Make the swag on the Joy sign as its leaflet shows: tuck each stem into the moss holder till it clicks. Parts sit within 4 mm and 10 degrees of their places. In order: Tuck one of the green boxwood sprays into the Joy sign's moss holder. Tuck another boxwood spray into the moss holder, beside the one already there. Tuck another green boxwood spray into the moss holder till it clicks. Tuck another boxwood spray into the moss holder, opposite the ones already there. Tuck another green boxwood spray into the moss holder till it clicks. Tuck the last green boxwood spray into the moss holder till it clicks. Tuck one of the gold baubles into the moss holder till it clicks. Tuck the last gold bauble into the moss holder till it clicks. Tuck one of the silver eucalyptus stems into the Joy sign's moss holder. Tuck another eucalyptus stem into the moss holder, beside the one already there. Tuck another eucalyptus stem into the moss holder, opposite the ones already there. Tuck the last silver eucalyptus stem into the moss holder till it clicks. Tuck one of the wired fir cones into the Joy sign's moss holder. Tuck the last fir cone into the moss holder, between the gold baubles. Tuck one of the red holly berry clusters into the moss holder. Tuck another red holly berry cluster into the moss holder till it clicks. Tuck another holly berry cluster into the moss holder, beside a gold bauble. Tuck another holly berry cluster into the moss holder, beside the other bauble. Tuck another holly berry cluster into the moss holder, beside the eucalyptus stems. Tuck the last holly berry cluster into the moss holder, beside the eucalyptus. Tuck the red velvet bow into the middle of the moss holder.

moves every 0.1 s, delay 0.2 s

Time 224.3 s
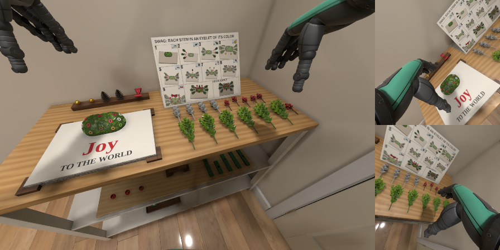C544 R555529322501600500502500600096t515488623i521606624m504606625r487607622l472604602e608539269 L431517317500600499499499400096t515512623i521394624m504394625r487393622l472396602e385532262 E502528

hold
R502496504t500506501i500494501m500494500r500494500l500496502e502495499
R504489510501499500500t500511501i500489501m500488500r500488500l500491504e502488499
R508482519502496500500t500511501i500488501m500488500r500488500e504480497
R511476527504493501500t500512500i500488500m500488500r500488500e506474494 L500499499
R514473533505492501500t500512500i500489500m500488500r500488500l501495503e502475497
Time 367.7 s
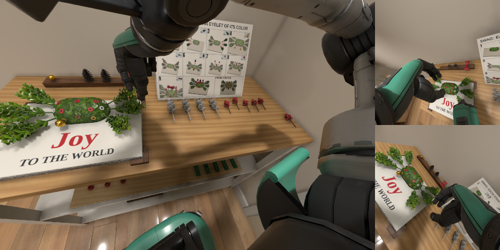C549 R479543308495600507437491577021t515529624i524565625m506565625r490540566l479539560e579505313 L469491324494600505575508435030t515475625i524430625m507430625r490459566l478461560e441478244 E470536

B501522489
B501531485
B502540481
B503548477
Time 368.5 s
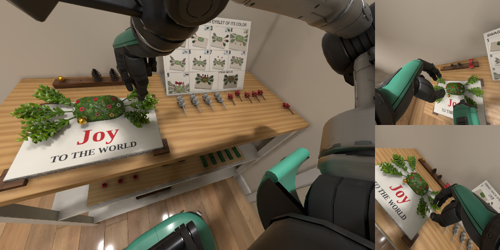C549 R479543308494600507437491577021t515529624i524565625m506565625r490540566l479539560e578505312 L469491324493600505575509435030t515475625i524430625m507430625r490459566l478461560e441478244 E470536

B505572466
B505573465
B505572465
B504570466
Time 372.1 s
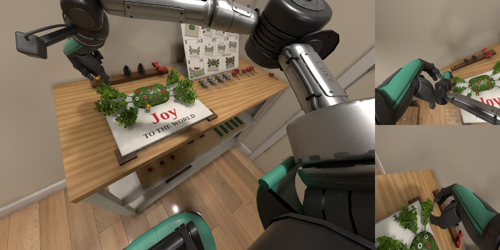C549 R436559340509596527407498536036t515521624i524572625m506572626r490540566l479539560e540511319 L469491324493600506575509435030t515475625i524430625m507430625r490459566l478461560e441478244 E470536

R465512539508488498500e463516493
R468515538507489498500e463520491
R474514535505492499500e465520489
R480516530503495500500e469521488
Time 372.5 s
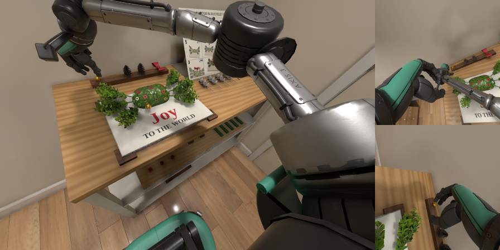C549 R422565356508592537402501519036t515521624i524572625m506572626r490540566l479539560e524517316 L469491324493600505575509435030t515475625i524430625m507430625r490459566l478461560e442478244 E470536

R489515521e482515491
R497515512
R500509506
hold
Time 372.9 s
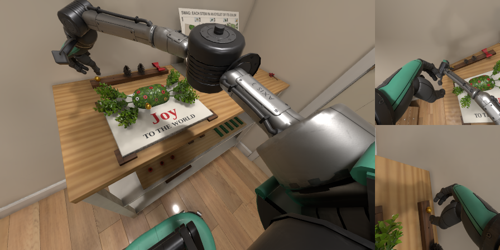C549 R416572365507592539401501515036t515521624i524572625m506572626r490540566l479539560e515524312 L469491324494600505575508435030t515475625i524430625m507430625r490459566l478461560e442478244 E470536

hold
hold
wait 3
R499505502
R498512505
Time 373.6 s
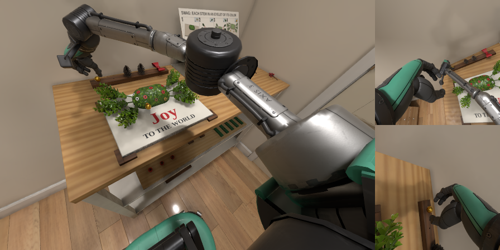C549 R416573365506592540401500515036t515521624i524572625m506572626r490540566l479539560e515525312 L469491324494600505575508435030t515475625i524430625m507430625r490459566l478461560e441478244 E470536

R498515505501500500500
R499514505
R501511505
R501507503
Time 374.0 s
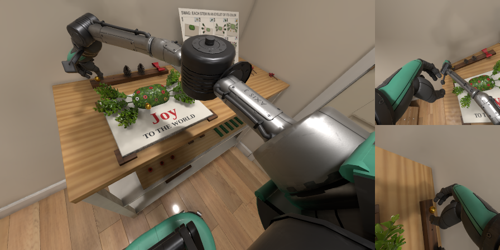C549 R415579367506591540401500515036t515521624i524572625m506572626r490540566l479539560e513528311 L469491324494600505575508435030t515475625i524430625m507430625r490459566l478461560e441478244 E470536

R500504502
hold
hold
hold
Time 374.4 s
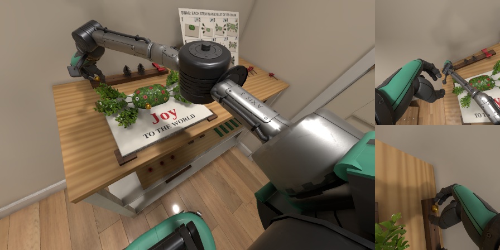C549 R415581369506591540401500515036t515521624i524572625m506572626r490540566l479539560e512530310 L469491324494600505575509435030t515475625i524430625m507430625r490459566l478461560e441478244 E470536

hold
R500499500
Rt500504500i500498501m500497500
Rt500506500i500496500m500495500
Ri500495500m500495500
Rt500505500i500494500m500495500
Rt500504500i500495500m500495500
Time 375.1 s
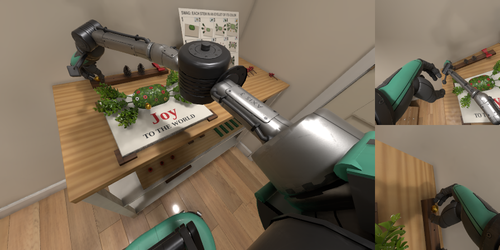C549 R415581369506591540401500515026t515527624i524568625m506567626r490540566l479539560e512530310 L469491324494600505575508435030t515475625i524430625m507430625r490459566l478461560e441478244 E470536

Rt500504500i500494500m500495500
Rt500504500i500494500m500494500
Rt500504500i500494500m500494500
R501499499t500500499i500499500m500494500
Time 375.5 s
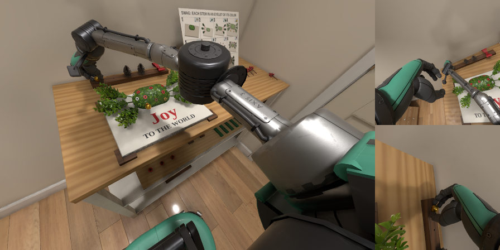C549 R415581369506591541401500515017t515530625i524563626m506562626r490540566l479539560e512530310 L469491324494600505575508435030t515475625i524430625m507430625r490459566l478461560e441478244 E470536

R501496499t500505499i500497499m500498499
R500492500t501513496i499494497m500497497r500500498l500500498
R500485500t502518495i498491497m500495496r500500497l501500497
R500480499t501512497i499493498m500497498r500500497
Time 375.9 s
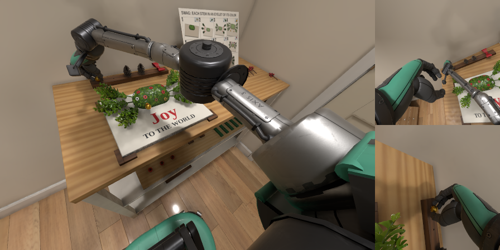C549 R415579368506591540401500515012t515532624i524561625m506558625r490540565l479539559e512529310 L469491324494600505575508435030t515475625i524430625m507430625r490459566l478461560e441478244 E470536

R500479499t502511497r500500497l501501497
R500482500r500500497
R500490500r500500497l500500498
Rr500500497l500500498
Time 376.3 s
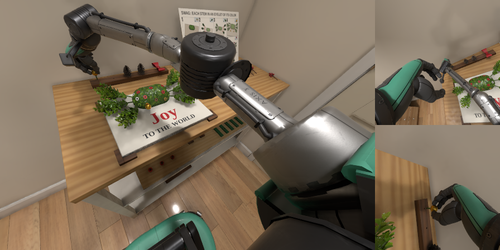C549 R415571369506591541401500515012t515533624i525561626m506559625r490540561l479540555e512526310 L469491324494600505575508435030t515475625i524430625m507430625r490459566l478461560e441478244 E470536

hold
Rr500501497l500501498
hold
hold
Rr499501499l500501499
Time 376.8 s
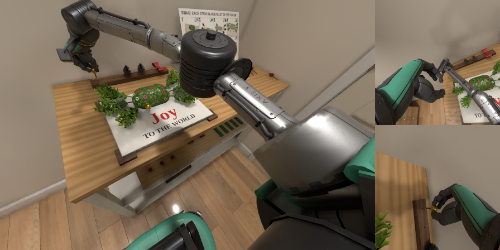C549 R415571368506591541401500515012t515533624i525561626m506559625r490541557l479540552e512525310 L469491324494600505575508435030t515475625i524430625m507430625r490459566l478461560e441478244 E470536

R501499499499501501500 L499500499
R505495498497504503500 L496502493500501500500
R510491496495507506500r500501499l500501499 L491504487500503500500
R512491496493511508500e525489511 L485508479500507500500
R511493497492513510500 L480512473500512500500
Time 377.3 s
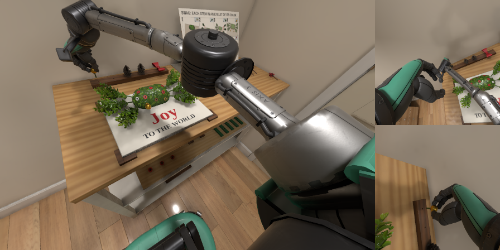C549 R417569367504593537402496520012t515533624i525561626m506559625r490542556l478542551e516524313 L467492321493600506574509433030t515475625i524430625m507430625r490459566l478461560e437478242 E470536

R510494497492514511500t502511496i498491497m500496498r500501500 L476516468500515500500
R510495497493515512500t502510497i498492497m500496499 L474518465499517500500
R510494497493515513500 L475519465499518500500e450517467
R510494497494514513500t503512496i498491497m500496498 L475518465499518500500
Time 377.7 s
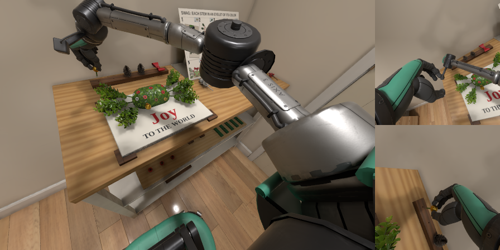C549 R421567366497596528408487538012t515533624i524561626m506559625r490543556l478542551e526521317 L459498311494600508562510422030t515475625i524430625m507430625r490459566l478461560e416482232 E470536

R511495497495514513500t502511497i498492498m500497499 L476517466499517500500
R511496497496514513500 L477517468499515499500
R510495497496514513500i498492497 L481514474499511499500
R510495496497515513500 L486510481499506500500
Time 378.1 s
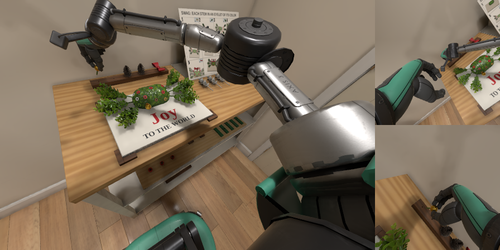C549 R425565365484596522422474557012t516533624i524561626m506558625r490543556l478542551e536520320 L449505296496600509540510409030t515475625i524430625m507430625r490459566l478461560e398492217 E470536

R511496496498515514500 L493505489
R511497496499514514500m500497498 L498502496
R511497496500514514500t502513496i499491497m500496498 L500500500499500500500
R510497495501515513500t502515495i498490497m500495498e510507502
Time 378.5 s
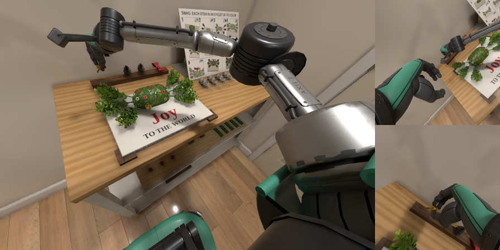C549 R429562364470592524443463573012t516533624i524561625m506558625r490543556l478542551e543522322 L444509289497600509533509406030t515475625i524430625m507430625r490459566l478461560e393496211 E470536

R510497494502515513500t502516495e507507501 Le501498498
R510497495503514513500
R510496495504514513500m500495497
R510499494504515513500
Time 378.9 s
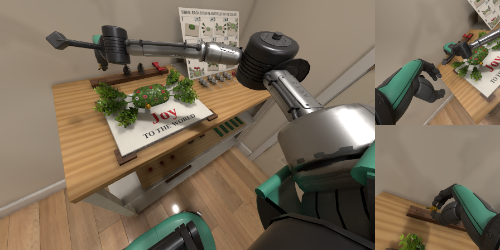C550 R433560362458585533468452582011t516533624i523561626m506558625r490543556l478542551e547526322 L444509289497600508533509406030t515475625i524430625m507430625r490459566l478461560e394495211 E470536

R509499494505515513500
R509499495506514512500
R509498495507514511500e490508499
R509498494508515511500e487507499
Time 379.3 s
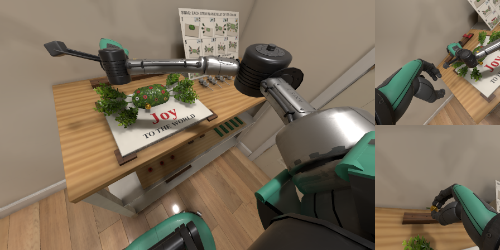C549 R437559360452573548495443582011t516534624i523561626m506559625r490543556l478542551e546531322 L444509289497600508533509406030t515475625i524430625m507430625r490459566l478461560e394495211 E470536

R509498493509515511500
R513500492509514509500
R526497489506510506500
R541495484503506503500e526499502
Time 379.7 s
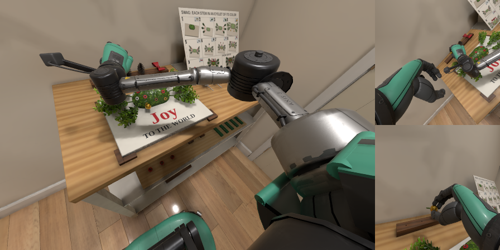C550 R441557358452558566522436573011t516534624i523561626m506559625r490543556l478542551e542535322 L444509289497600508533509406030t515475625i524430625m507430625r490459566l478461560e394495211 E470536

R551495481e540495502
R554499480e546496499
R553505481e547500496
R552510481e547502493
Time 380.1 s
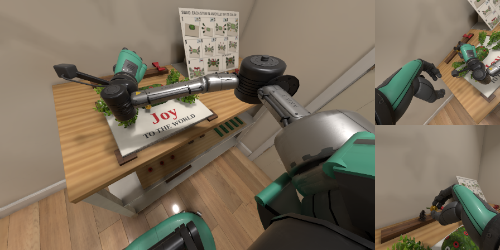C549 R458555352455553572530434568011t516534624i523561626m506559625r490543556l478542551e556534322 L444509289497600508533509406030t515475625i524430625m507430625r490459566l478461560e393495211 E470536

R552518481e546505490
R550523482e545505488
R548528483
R544532484
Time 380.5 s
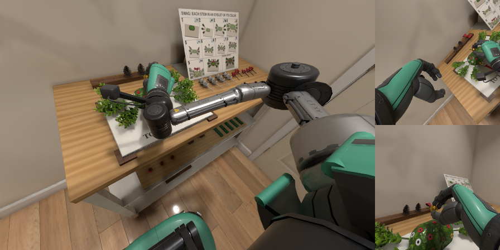C549 R480560344455553572531434568011t516534624i523561626m506559625r490543556l478542551e575536319 L444509290497600508533509406030t515475625i524430625m507430625r490459566l478461560e394495211 E470536

R538533488
R529531492
R513523500t501512496i499490497m499495498
R500514506t500509497i499492497m499496498
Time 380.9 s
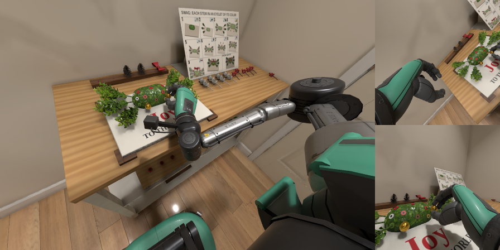C549 R497572339455553572531434568011t516534624i523561626m506559625r490543556l478542551e589540312 L444509289497600508533509406030t515475625i524430625m507430625r490459566l478461560e393495211 E470536

R496506506
Rt501510497
Rt502510497i499493498
hold
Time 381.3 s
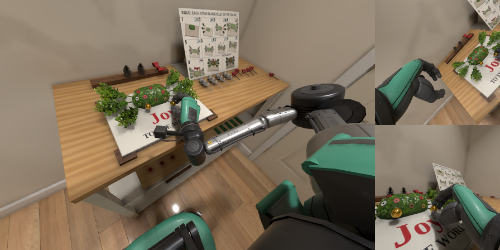C549 R498578340455553572530434568011t514533624i524560625m506559625r490543556l478542551e589541312 L444509289497600508533509406030t515475625i524430625m507430625r490459566l478461560e394495211 E470536

hold
hold
R497498500501501501500e492497505
R494495500502503501500e486500508
